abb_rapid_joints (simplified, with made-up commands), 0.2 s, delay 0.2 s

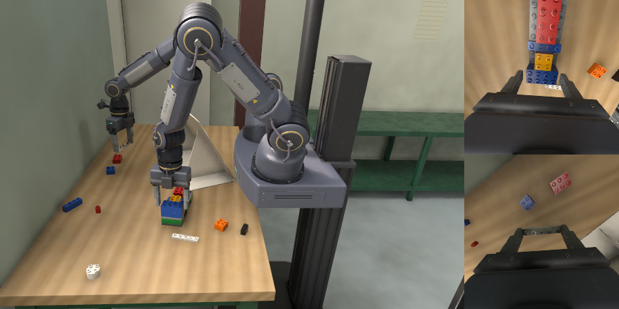R joints -23 66 -40 68 19 56 16, 602 -167 917, 0 0 -100, -39 -92 0, 79. L joints -3 43 0 121 -51 26 -49, 380 170 875, 0 0 -100, -99 17 0, 76. Torso joints 592. Base. Camera 272 998 1439, -7 -90 -43, -100 6 4
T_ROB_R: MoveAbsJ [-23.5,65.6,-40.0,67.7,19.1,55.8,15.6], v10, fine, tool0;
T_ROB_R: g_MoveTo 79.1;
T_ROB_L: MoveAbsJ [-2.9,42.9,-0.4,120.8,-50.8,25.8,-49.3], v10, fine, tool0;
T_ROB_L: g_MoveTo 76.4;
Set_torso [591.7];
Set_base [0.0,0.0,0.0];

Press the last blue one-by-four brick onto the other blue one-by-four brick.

T_ROB_R: MoveAbsJ [-23.5,65.6,-40.0,67.7,19.2,55.8,15.6], v10, fine, tool0;
T_ROB_R: g_MoveTo 69.1;
T_ROB_L: MoveAbsJ [-2.1,40.1,1.7,121.2,-48.7,28.5,-51.3], v80, fine, tool0;
Set_base [0.1,0.0,0.0];
